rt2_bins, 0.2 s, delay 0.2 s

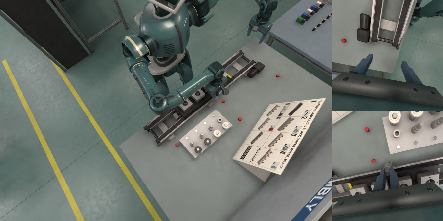R 433 -3 1046, 15 0 -99, 0 -100 0, 13. L 320 430 1071, 0 0 -100, -100 0 0, 80. Base. Camera 682 -409 1943, -37 15 -92, 62 77 -13

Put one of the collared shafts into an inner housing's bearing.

0 102 142 127 128 119 128 255 128 128 128 128 128 128 70 128 128 128
